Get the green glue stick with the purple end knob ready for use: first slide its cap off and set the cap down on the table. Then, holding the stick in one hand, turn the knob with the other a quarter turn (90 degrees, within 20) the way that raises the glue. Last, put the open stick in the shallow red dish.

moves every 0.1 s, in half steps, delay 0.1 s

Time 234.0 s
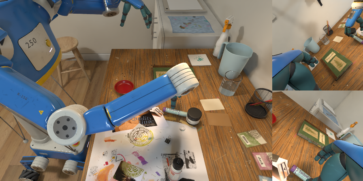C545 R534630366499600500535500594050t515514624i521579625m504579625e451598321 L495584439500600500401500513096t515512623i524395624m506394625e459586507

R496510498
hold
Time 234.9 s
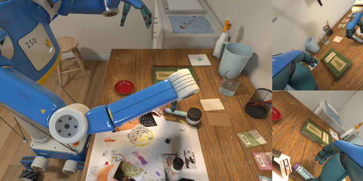C545 R533632366500600499533501594050t515514624i521579625m504579625e451598321 L495584439500600500401500513096t515512623i524395624m506394625e459586507

hold
hold
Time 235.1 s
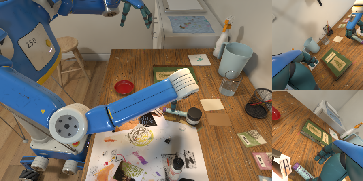C545 R533632366500600499533501594050t515514624i521579625m504579625e451598321 L495584439500600500401500513096t515512623i524395624m506394625e459586507

hold
R499526499503500500500t500506500i500495500m500496500
R499552499
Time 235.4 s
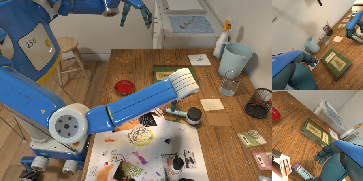C545 R533632366500600499533500594050t515514624i521579625m504579625e451599321 L495583439500600500401500513096t515512623i524395624m506394625e459586507

R499560499i500495500m500496500
R499546499i500499500m500500501
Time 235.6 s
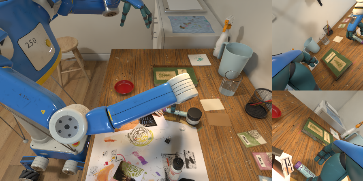C545 R533637366500600501533499594043t515518624i521576625m504577625e450600322 L495583439500600500401500513096t515512623i524395624m506394625e459586507

R497524500t501507499i500496500m500498500
R497506500t500502500i500499500m500499500
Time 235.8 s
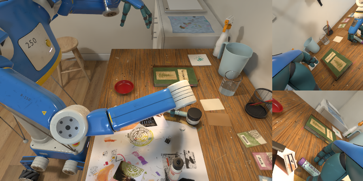C545 R534643366500600501533500594040t515520624i521574625m504576625e450602323 L495584439500600500401500513096t515512623i524395624m506394625e459586507

Rt501507499i500495499m500497499
Rt500497500i500501500m500499500
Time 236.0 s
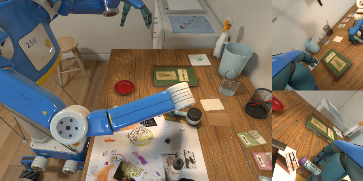C545 R534644366500600501533500594035t515523624i521572625m504575625e450602323 L495583439500600500401500513096t515512623i524395624m506394625e459586507

hold
R497498500t500509501i500490501m500489501 L502500496498500504500t500489501i500515501m500512500
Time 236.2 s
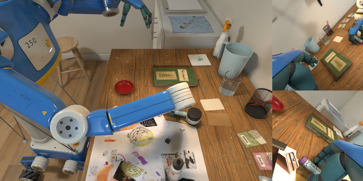C545 R534644366500600501533500594035t515523624i521572625m504574625e450602323 L495584439500600500401500513096t515512623i524395624m506394625e459586507

R497502500t500510500i500489500 L510506491497498508500e503494497
R499504501499500499500t500511500i500487500m500488500 L522512486495498515500t500486501i500513500m500512500e506486498
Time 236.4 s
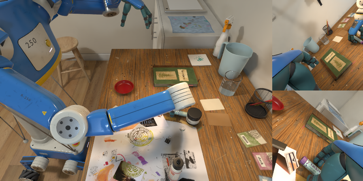C545 R533644366500600501533500594022t515529625i521565626m504566626e449602323 L496584439497600499401497512084t515504624i524407626m506403625e459586506

Rt500503499i500497499m500498499 L528516483493496519500t500488500i500510500m500512500e509480498
Rt500508497i500495498m500499498 L529518482492496521500t500488500i500512500m500512500e510478496
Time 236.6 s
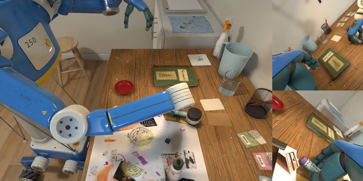C545 R534644366501600500533500594016t515531625i521562626m504562626e449602323 L498586437492600497401492512076t515499624i524410625m506406625e459585506

Rt501515495i499492497m500498498 L529518482492496521500t500488500i500511500m500512500e510476496
R494478502500496497500t502517494i499489496m500495498 L529518482492496521500t500496500i500504500m500505500e509480498
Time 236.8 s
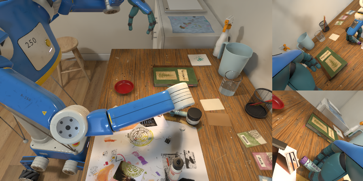C545 R534645366501600500533500594016t515532624i521562625m504563625e449603323 L501588435484599494402485510060t515492624i524418626m506415625e461583506

R488444508501490492500 L528518480490496522500t500496500i500502500m500505500e512478492
R476426521501484483500t502515495i500488496 L528516480490496522500t500497500i500501500m500504500e512478492
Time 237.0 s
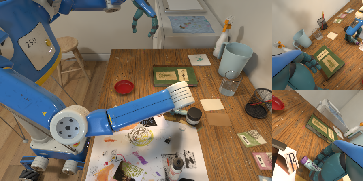C545 R533640367503600500530499595014t515533623i521562625m504563624e449602322 L505590433474596490404475509053t515488625i524421626m506419625e462579505

R462432539500478476500 L529516482492496521500e515476487
R453450552500474473500 L528518483492496521500i500502500m500501500e513478488
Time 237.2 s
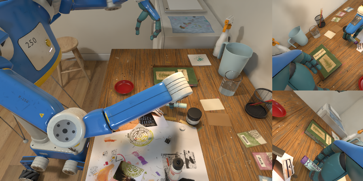C545 R531634369509600500525497597014t515533623i521561625m504563625e448602320 L507592431469594488405469509050t515486624i524422626m506421625e463578505

R450462558500472473500 L528518480492496521500t500492499i500505499m500504499e515490481
R449472561500472473500 L529520482492496521500t500497500i500502500m500502500e517500474
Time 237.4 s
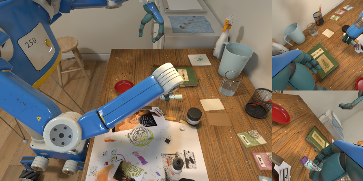C545 R526630375519598501515496599014t515533623i522561625m504563625e446605318 L510594429461591485408462509048t515485624i524423625m506422625e464576504

R448480562502472472500 L528520480492496521500t499500500i500499500m501500500e518510468
R446484563502472472500 L525520480492496521500t500503500
